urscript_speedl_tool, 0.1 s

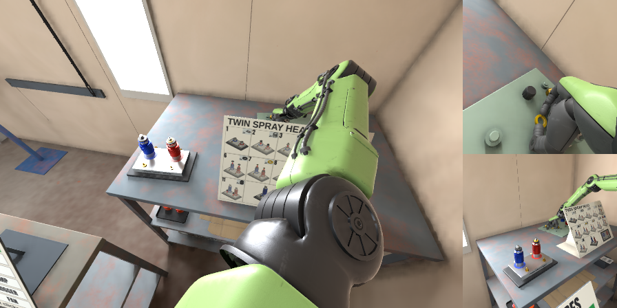R 221 601 678, 0 100 0, -20 0 98, 8, tips 17 29 106, 18 62 107, 6 44 74, -10 40 66. Base. Head -52 50. Camera 1445, 0 77 64, 100 0 0

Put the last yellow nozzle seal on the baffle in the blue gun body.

speedl(in_tool([0.000, 0.000, 0.000, 0.00, 0.00, 0.00]), a=5)
rq_move(233)
set_thumb([-0.001, -0.010, -0.005])
set_index([0.000, 0.000, 0.000])
set_middle([0.000, 0.000, 0.000])
set_ring([0.000, 0.000, 0.000])
set_base([0.000, 0.000, 0.00])
set_head([0.00, 0.00])
